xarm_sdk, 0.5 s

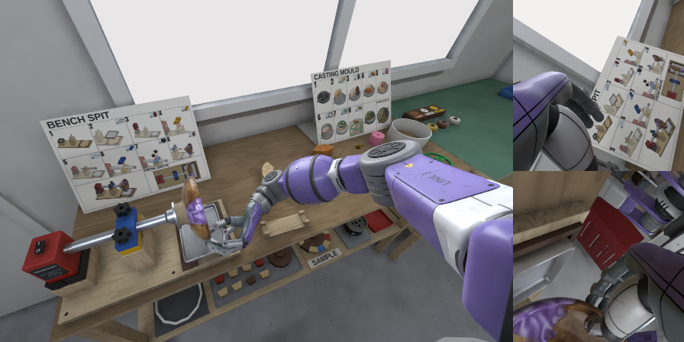R 382 -17 102, 15 99 6, -91 16 -39, 11, tips 15 33 124, 24 58 126, 6 59 125, -10 40 66. L 517 329 342, 41 8 -91, -70 66 -26, 53, tips 15 -13 124, 21 -81 126, 4 -81 125, -12 -81 122. Base. Head -22 45. Camera 104 -30 596, 65 -26 -71, -37 -93 0
right.set_servo_cartesian([382.4, -17.4, 102.3, -80.8, 67.0, 0.0])
right.set_gripper_position(97)
right.move_thumb(15.3, 32.8, 124.0)
right.move_index(24.4, 58.4, 126.0)
right.move_middle(5.9, 59.2, 125.3)
right.move_ring(-10.3, 40.1, 65.6)
left.set_servo_cartesian([516.5, 329.3, 342.0, -164.0, 19.4, -127.7])
left.set_gripper_position(470)
left.move_thumb(15.0, -12.7, 124.3)
left.move_index(21.4, -80.7, 125.6)
left.move_middle(4.0, -80.9, 125.0)
left.move_ring(-12.2, -81.1, 122.1)
base.move(0.0, 0.0, 0.0)
head.move(-21.6, 45.4)

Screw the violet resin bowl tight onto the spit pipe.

right.set_servo_cartesian([392.4, -15.8, 179.3, -259.6, 54.6, -178.9])
right.set_gripper_position(0)
right.move_thumb(16.2, 44.7, 120.4)
right.move_index(22.3, 48.8, 123.0)
right.move_middle(6.0, 52.0, 122.5)
right.move_ring(-10.3, 40.1, 63.2)
left.set_servo_cartesian([516.9, 329.4, 342.2, -164.0, 19.4, -127.7])
left.set_gripper_position(473)
left.move_thumb(14.6, -13.2, 124.3)
left.move_index(21.4, -80.2, 125.5)
left.move_middle(4.0, -81.2, 125.0)
left.move_ring(-12.2, -80.9, 122.1)
